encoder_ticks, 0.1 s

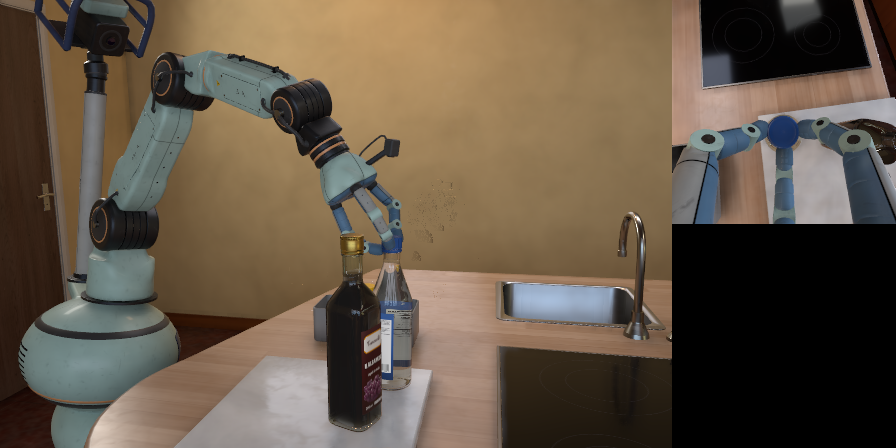R joints 73 28 76 24 44 89, 252 -641 1153, 32 -44 -84, -95 -19 -27, 25, tips 0 -24 146, 21 10 146, -11 7 145. Torso joints 280. Camera -232 -1350 1320, 48 86 -16, 87 -49 -2
2878,2372,2912,2324,2545,3058,25,0,-24,146,21,10,146,-11,7,145,280

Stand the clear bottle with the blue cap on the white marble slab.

2879,2369,2910,2322,2551,3060,10,0,-6,138,0,-9,131,2,-1,138,280
